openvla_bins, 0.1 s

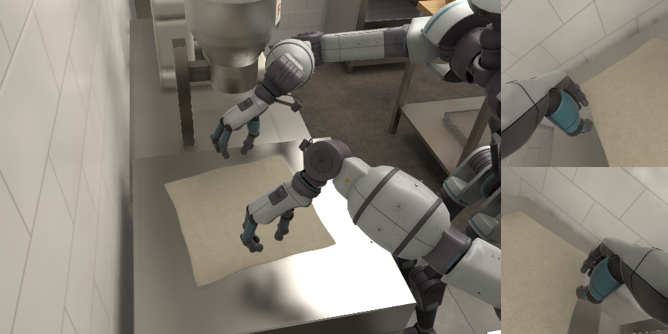R -43 -47 1298, -15 77 62, -92 12 -38, 34, tips 21 31 153, 30 85 155, 6 85 154. L 40 162 1066, -1 74 67, 94 -22 26, 34, tips 21 -31 154, 30 -85 155, 6 -85 154. Camera 1917, 1 -74 -67

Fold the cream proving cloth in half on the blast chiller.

125 130 127 128 129 128 74 128 128 128 128 128 128 128 128 128 127 127 131 128 128 128 73 128 128 128 128 128 128 128 128 128
